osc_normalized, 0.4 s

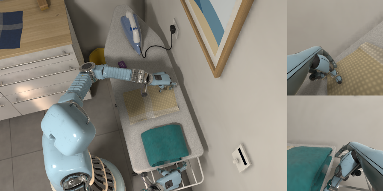R 498 -135 898, 1 64 -76, 100 -1 0, 73, tips 16 23 126, 16 155 127, 7 69 81, -9 63 71, -21 61 63. L 600 292 897, -2 0 -100, -100 0 2, 16, tips 17 -61 127, 16 -117 127, 7 -70 81, -9 -63 72, -20 -61 63. Camera 289 -427 2337, 11 44 -89, 97 -26 -1

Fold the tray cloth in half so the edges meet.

[0.000, 0.000, 0.000, 0.000, 0.000, 0.000, -0.35, 0.000, 0.000, 0.000, 0.000, 0.000, 0.000, 0.000, 0.000, 0.000, 0.000, 0.000, 0.000, 0.000, 0.000, 0.000, -0.002, -0.084, 0.001, 0.000, 0.000, 0.000, 0.70, 0.000, 0.000, 0.000, 0.000, 0.000, 0.000, 0.000, 0.000, 0.000, 0.000, 0.000, 0.000, 0.000, 0.000, 0.000]
